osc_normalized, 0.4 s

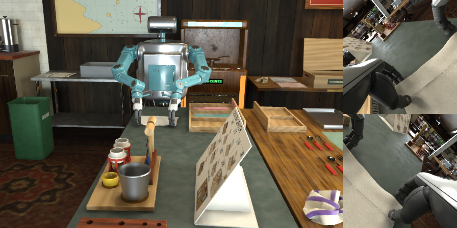R 676 -84 23, 1 0 -100, 100 7 1, 36, tips 15 21 124, 21 72 126, 4 72 126. L 670 111 23, 1 0 -100, -100 5 -1, 36, tips 15 -22 124, 21 -73 126, 4 -72 125. Base. Camera 2446 220 601, -96 -6 -28, -7 100 1

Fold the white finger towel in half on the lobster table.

[-0.016, 0.000, 0.083, 0.000, 0.007, 0.000, 0.24, 0.000, 0.000, 0.000, 0.000, 0.000, 0.000, 0.000, 0.000, 0.000, -0.011, -0.005, 0.085, 0.000, 0.006, 0.000, 0.25, 0.000, 0.000, 0.000, 0.000, 0.000, 0.000, 0.000, 0.000, 0.000, 0.000, 0.000, 0.000]
